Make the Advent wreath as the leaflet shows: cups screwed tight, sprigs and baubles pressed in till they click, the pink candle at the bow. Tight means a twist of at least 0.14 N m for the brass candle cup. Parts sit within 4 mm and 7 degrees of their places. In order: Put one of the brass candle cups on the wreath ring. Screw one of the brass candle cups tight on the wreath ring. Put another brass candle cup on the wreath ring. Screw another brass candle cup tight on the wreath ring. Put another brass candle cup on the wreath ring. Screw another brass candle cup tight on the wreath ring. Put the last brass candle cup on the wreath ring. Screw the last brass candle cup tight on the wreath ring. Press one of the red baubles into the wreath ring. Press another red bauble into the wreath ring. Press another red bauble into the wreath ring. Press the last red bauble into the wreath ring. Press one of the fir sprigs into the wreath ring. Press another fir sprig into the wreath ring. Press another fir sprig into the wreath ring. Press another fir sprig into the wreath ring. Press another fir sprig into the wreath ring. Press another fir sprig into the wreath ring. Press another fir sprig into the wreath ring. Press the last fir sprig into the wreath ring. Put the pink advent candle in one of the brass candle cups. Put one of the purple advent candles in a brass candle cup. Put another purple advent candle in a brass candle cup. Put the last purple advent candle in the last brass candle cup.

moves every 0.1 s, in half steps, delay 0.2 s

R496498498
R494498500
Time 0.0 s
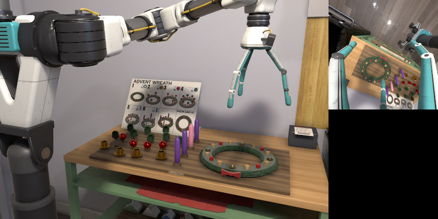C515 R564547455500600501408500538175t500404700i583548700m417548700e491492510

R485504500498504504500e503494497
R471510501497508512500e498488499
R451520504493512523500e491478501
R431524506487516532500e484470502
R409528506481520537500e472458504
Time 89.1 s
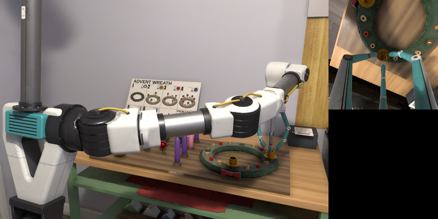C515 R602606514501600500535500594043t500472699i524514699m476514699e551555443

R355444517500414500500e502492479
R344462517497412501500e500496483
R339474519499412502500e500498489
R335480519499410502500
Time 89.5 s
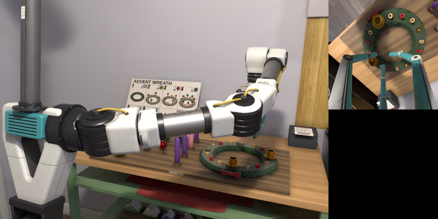C515 R582594517502600501489499599043t500472699i524514699m476514699e551552438

R336484522499410502500
R336486522499408502500
R336490520498408504500
R335496517498406504500
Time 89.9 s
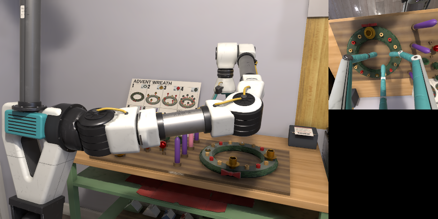C515 R554590521502600501440500580043t500472699i524514699m476514699e551552437

R335502517498408504500e494494547
R336504522499408502500e488476556
R337504525499408502500e484474565
R339502525499406502500e480478576
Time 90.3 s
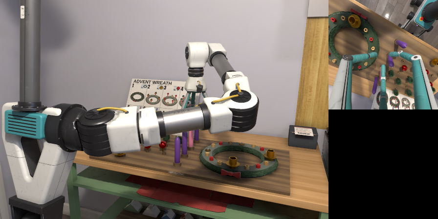C515 R526590525501600501407500536043t500472699i524514699m476514699e550551445

R338508523499408502500e477488583
R339514523499408502500e471494592
R341522520499408502500e465500596
R343526520499408502500e456502603
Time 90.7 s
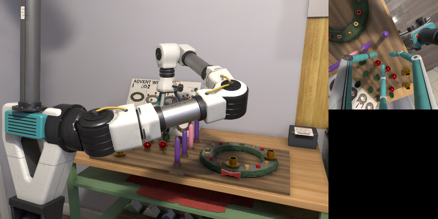C515 R499592530500600501402500481043t500472699i524514699m476514699e547546458

R345534521499410502500e449504605
R345548521501412503500e442514606
R359562518501412503500
R383574513501414503500
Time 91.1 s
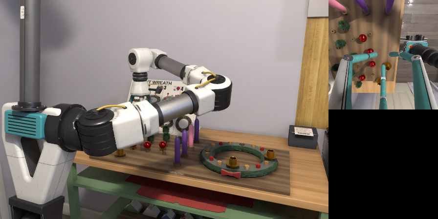C515 R472597534500600500426500432043t500472699i524514699m476514699e539545477

R417574507502418501500
R452568502502424501500
R476550501502442501500
R492528499500466500500
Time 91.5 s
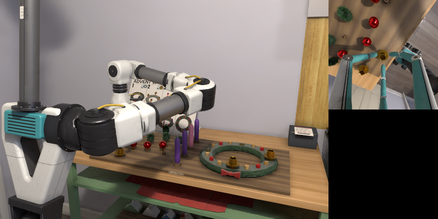C515 R453609537499600500469499405043t500472699i524514699m476514699e530550493

R496508498
hold
hold
R496512498
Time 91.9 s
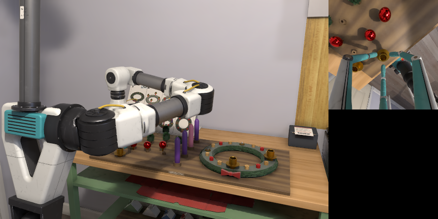C515 R452614537499600500489499401043t500472699i524514699m476514699e529554495

R494526500
R494532500
R494522500
R496512498
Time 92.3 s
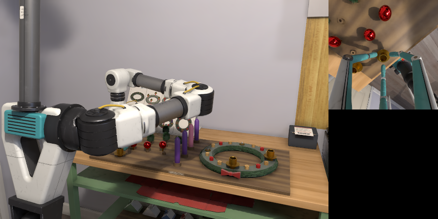C515 R452617537499600500489499401043t500472699i524514699m476514699e529556496

hold
hold
hold
hold
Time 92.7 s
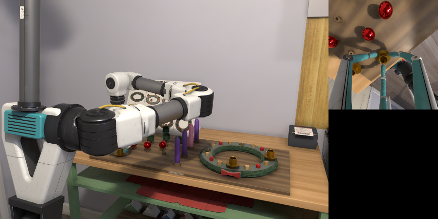C515 R451620537499600500489500401043t500472699i524514699m476514699e529557496

Rt500505500i495498500m505497500
Rt500510500i491495500m509495500
Rt500502499i496498499m503498499
Rt500507498i490494497m510494497
Rt500503500i497498500m503498500
Rt500497501i502501501m498502501
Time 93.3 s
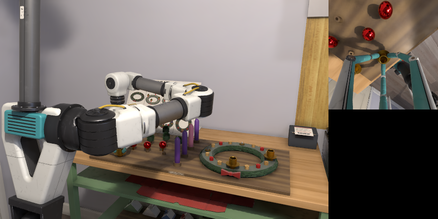C515 R451620537499600500489500401028t500479699i518510699m482510699e529557496

Rt500501500i495497499m504497499
R498498499t500508497i488493495m512493495
Rt500513496i482490493m517490493
Rt500510497i487493495m513493495
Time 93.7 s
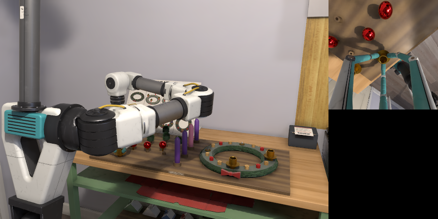C515 R451620537499600500489500401027t500479699i517510699m483510699e529557496

hold
hold
R499474497500492500500
R505446498500484500500
R527410502502468501500
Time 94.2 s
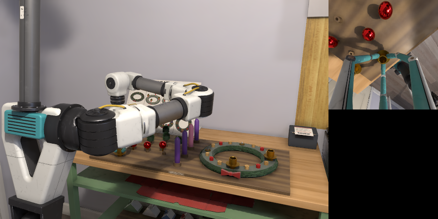C515 R452620537499600500489500401023t500481698i515508698m485509698e529557496

R554392505500456500500e527452459
R593396510500446500500i486493495m514492495e543440431
R621412515500440500500t500511496i485492494m516491494e548448418
R641432518500438500500e549456410
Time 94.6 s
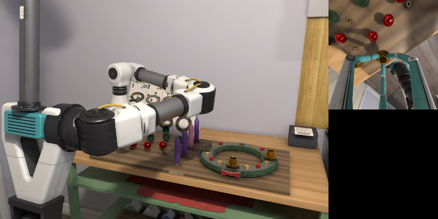C515 R456608537499600500505500400023t500481698i515508698m485509698e530552493

R649444521500436500500t500511497e545476417
R651454522501436498500m515490494e537482424
R651462522501436498500e530484432
R653466521501436498500e525488439
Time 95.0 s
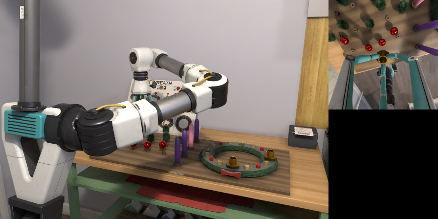C515 R479595540498600499539500408023t500481698i515508698m485509698e538544478

R654470519501436498500
R657478523501434498500e516496461
R657484523501434498500e510490470
R657490523501434498500
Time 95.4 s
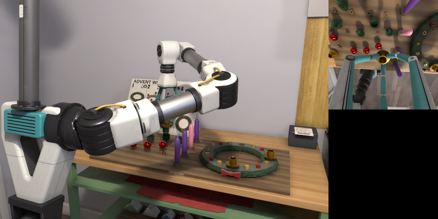C515 R506589544499600499571500429023t500481698i515508698m485509698e543541468

R655492522501434498500
R654500519501434498500
R658508521501434498500
R660518520502436496500
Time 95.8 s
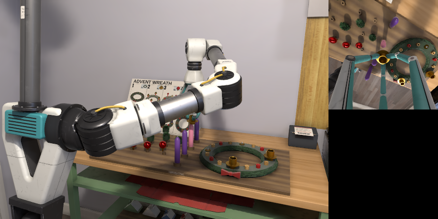C515 R534587548499600498592501461023t500481698i514508698m485509698e544540464

R660526520502436496500
R656540520502436496500
R644552522502438496500
R618568518502438496500
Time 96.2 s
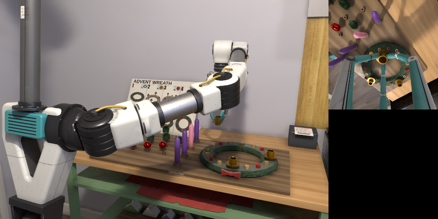C515 R562590551499600498600501499023t500481698i514508698m485509698e543542468

R585576513502440496500
R546576508502452496500
R519564506502466496500
R502538501501482498500
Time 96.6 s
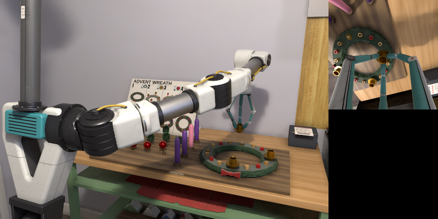C515 R584601554499600499594501534023t500481698i514508698m485509698e539545478

R496516498
hold
hold
hold
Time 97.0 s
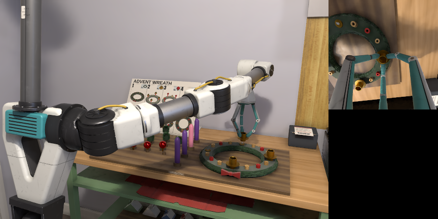C515 R587609555500600499588500548023t500481698i514508698m485509698e539549479

hold
hold
Ri485492495m515489494
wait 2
R493498495
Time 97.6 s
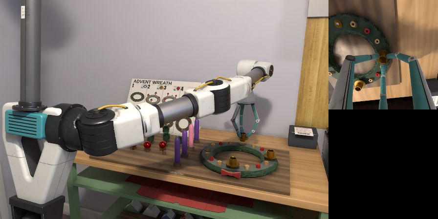C515 R587610555500600499588500548023t500481698i514508698m485508698e539549479

R493500495
R493504495
R494506498
R495508496
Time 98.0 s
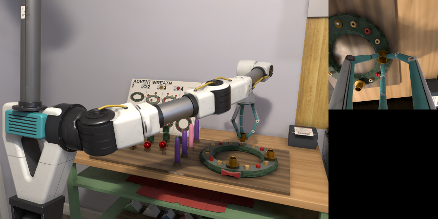C515 R587610555501600499588500548023t500480698i514508698m484508698e539549479

R495508496
R496508494
R496508494
R496506494i487491495m516490494
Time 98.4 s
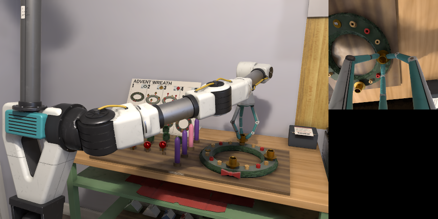C515 R587612555500600499588500548023t500480698i514508698m484508698e540550478

R495496496
R497494497
Ri485490494
hold
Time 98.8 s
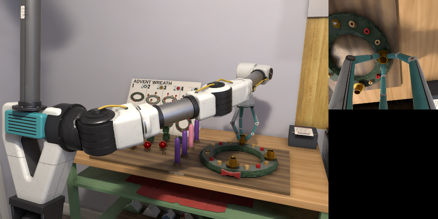C515 R587612555501600499588500548023t500481698i515509698m485509698e540551478

hold
hold
R497496497501518498500
R499496497501542498500
R499496497500580500500
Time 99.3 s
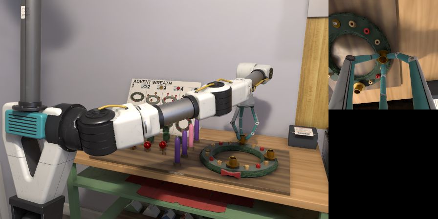C515 R587612555500600499588500548023t500481698i515509698m485509698e540551478

R498496499500610500500
R496496498500630500500i483494494m513489494
R496496498501636498500
R496496498501640498500
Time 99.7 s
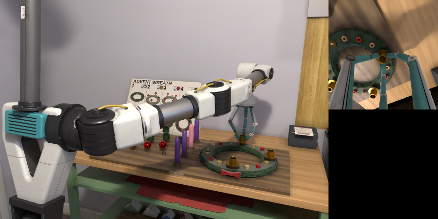C515 R587612555500600498600500502023t500480698i515507698m486508698e539551479

R496496498501640498500i486493495m515490494
R496496498500640500500
R496496498500640500500
R496496498500640500500
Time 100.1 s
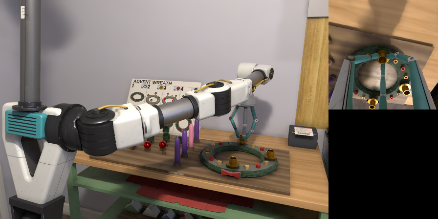C515 R587612554499600499569500428023t500480698i514508698m484508698e539551479

R496496498501640498500m517489493
R496496498501640498500
R496496498500640500500
R496496498500640500500
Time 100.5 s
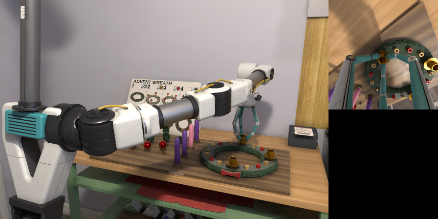C515 R587612554499600500493500400023t500481698i513508698m484509699e540551478

R496494498500640500500
R498494499500640500500t500509497i486491494m516486492
R498494499500640500500
R498494499501640498500
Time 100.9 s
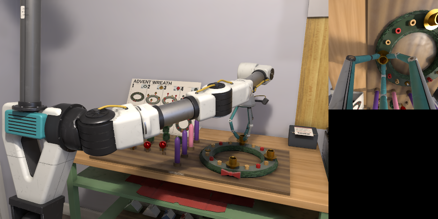C515 R586612554499600501422499438023t500482698i514509698m485510699e540551478

R496496498499640497500
R496494498500640500500
R499496497500640500500i484492494
R499496497500640500500
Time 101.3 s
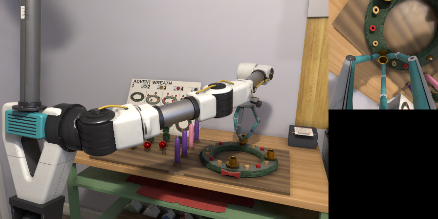C515 R586612554500600501401500516023t500482698i515508698m485510698e541552477

R499496497500640500500
R499494497500640500500
R499494497500640500500
R499494497500640500500i483494494m515486493
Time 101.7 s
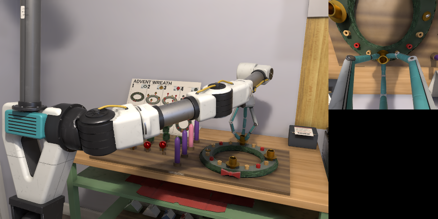C515 R586612555500600501445499584023t500481698i515508698m485510698e540552477

R497494497500632500500
R498494495501594498500
hold
hold
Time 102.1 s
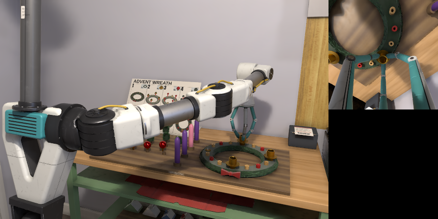C515 R587612555501600500522500597023t500481698i515508698m485509698e540552477

R498494495500504500500
hold
hold
R495496496
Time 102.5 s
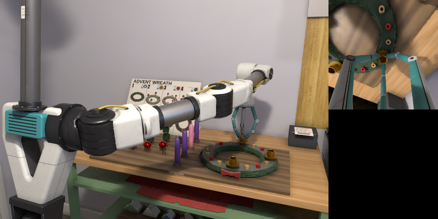C515 R587612555501600500535499594023t500481698i515508698m485509698e541552477

hold
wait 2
R495496496500500500500i484494494m515486493
hold
hold
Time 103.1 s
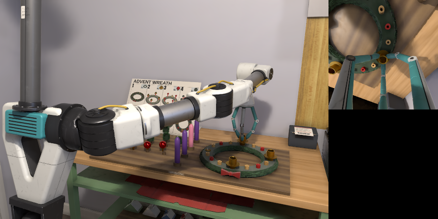C515 R587613555501600500536499593023t500481698i514509698m485509698e540552477

hold
R495496496500496500500i485494495m514487494
R497494497498482499500t500505499i493497498m507494498
R498494495498462499500t500499500i501500500m501500500
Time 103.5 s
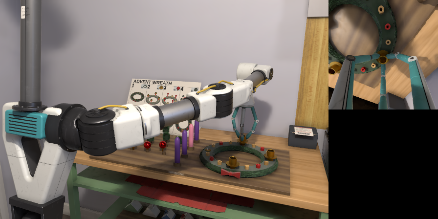C515 R587613555501600500536499593023t500481698i514509698m485509698e540552477

R498494495499424497500i501500500m500501500
R498496495501390498500t500499500i501500500m499501500
R497496497500364500500
R496498498500356500500
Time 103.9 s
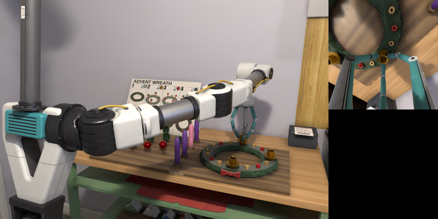C515 R587612555501600500508500600027t500480698i516511699m484510699e540552477

R496498498500352500500t500501500m500500499
R497496497500352500500i498498499
R497496497500352500500
R494496498500352500500i498498499
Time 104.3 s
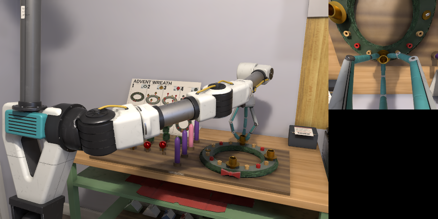C515 R586612555500600501430500572028t500480698i517511699m483510698e540552477

R494496498500352500500i498497499
R495496496501352498500
R497496497501352498500i498498499m501500500
R496498498500352500500
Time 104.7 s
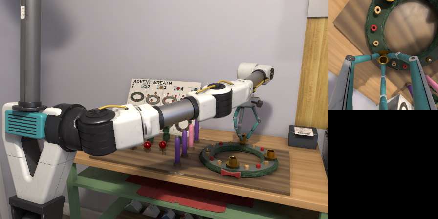C515 R586612554499600501400499492027t500480698i516510698m482510698e540552478

R496498498500352500500
R496498498500352500500
R496496498502352501500
R496496498500352500500
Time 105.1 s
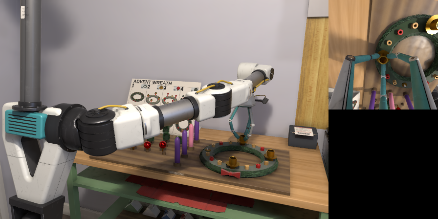C515 R587612554499600500443499418027t500480698i516510698m482510698e540552478

R496496498500352500500
R496496498500352500500
R496496498500352500500m502499500
R494496498500352500500
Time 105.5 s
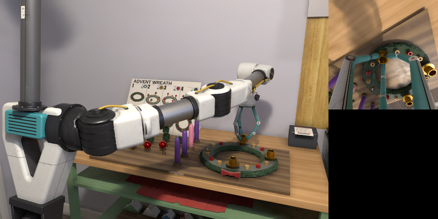C515 R587612554499600499527499404027t500480698i516509698m482510698e539552479

R494496498502352501500t500501499i500499500
R495496496502352501500i500500501
R495496496500352500500
R495498496500360500500t500502500
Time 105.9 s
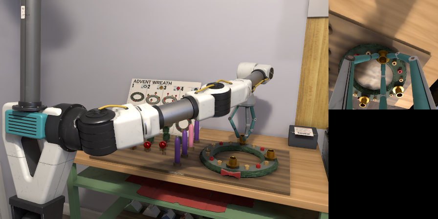C515 R588612554500600499591500459027t500479698i516509698m483510698e539552479

R494498498500402500500
R495498496500448500500i499500499
Rm500501500
hold
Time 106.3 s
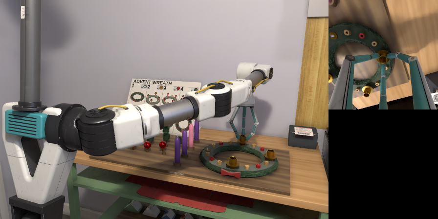C515 R587612555500600499595500531026t500480698i516510699m483510698e540552478

Ri499498499
R496496498500502500500t500497501i502499501m500500501
R496496498500508500500i503500501m502498501
R494494498500522500500t500497501
R494496498500562500500t500501500i497498499m502498499
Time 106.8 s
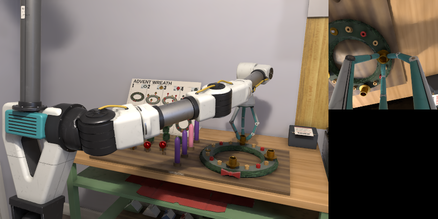C515 R587612555500600499594500534028t500479698i517511699m483510699e540552478

R494496498500606500500t500508498i489494497m509495497
R496498498500636500500t500514496i483490494m516491494
R496496498501646498500t500513496i483490494m517489493
R494496498501648498500t500507498i489496496m510491495
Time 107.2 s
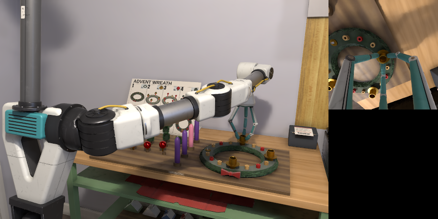C515 R587612555500600499600500504025t500479699i516509699m485510699e539552479

R494496498501650498500t500508498i487496496m512489495
R494496498500650500500t500510497i485495495m514488494
R494496498500650500500t500511497i483493494m516487493
R494496498500650500500
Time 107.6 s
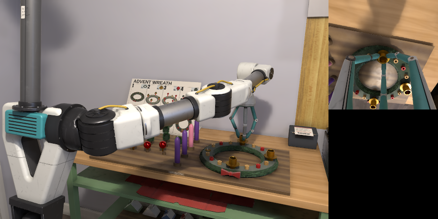C515 R587612554499600499567500426023t500481698i515508698m486510699e540552479

R494496498500652500500m516486493
R494496498500652500500
R496496498500650500500
R496496498501650498500
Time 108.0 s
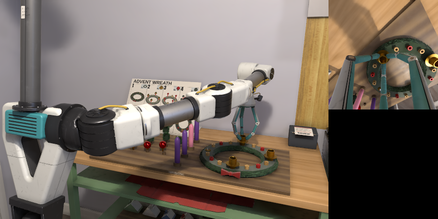C515 R587612554498600500484500401023t500481698i515508698m486510699e540552478

R496494498501650498500
R496494498500650500500
R498496499500650500500
R498496499500650500500i483494494m515485493
